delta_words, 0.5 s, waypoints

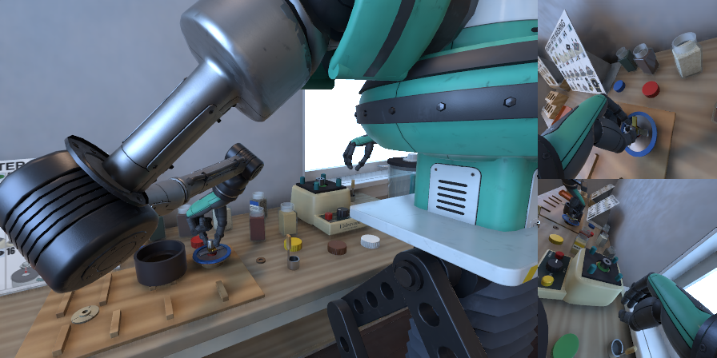R 305 193 942, -26 96 2, -96 -26 6, 10, tips 15 35 124, 21 59 125, 4 60 125, -12 60 122, -27 62 109. L -147 287 573, 0 100 -1, 94 0 -33, 3, tips 16 -34 124, 16 -60 125, 7 -45 64, -10 -43 58, -22 -41 52. Base. Camera 343, -1 24 97, 100 3 0

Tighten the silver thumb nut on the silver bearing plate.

R right 0 open 1t500500500i500500500m500500500r500500500l500500500 L down 1 cw 25 close 3t500488496i502512496m500499499r499499498l500499499 B500500500
